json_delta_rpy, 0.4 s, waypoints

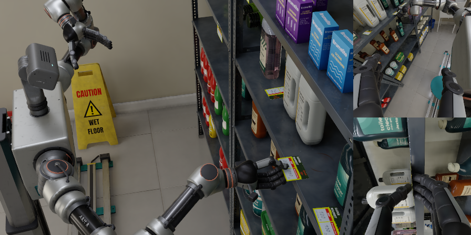R 733 -468 1301, 100 -10 0, 0 0 -100, 0, tips 0 -9 144, 23 8 147, 0 8 146, -23 8 147. L 266 193 1437, 41 -72 -56, -91 -30 -28, 126, tips 0 76 145, 23 -74 147, 0 -74 147, -23 -74 147. Base. Camera 218 -1418 2306, 17 78 -60, 96 -26 -6

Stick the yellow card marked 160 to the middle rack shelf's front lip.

{"right": {"thumb": {"thumb_x": 0.0, "thumb_y": 3.5, "thumb_z": -1.4}, "index": {"index_x": 0.0, "index_y": -0.3, "index_z": 0.0}, "middle": {"middle_x": 0.0, "middle_y": -3.9, "middle_z": -1.4}, "ring": {"ring_x": 0.0, "ring_y": 0.2, "ring_z": -0.1}}, "base": {"forward": 0.0, "left": -0.2, "turn_left": 0.0}}
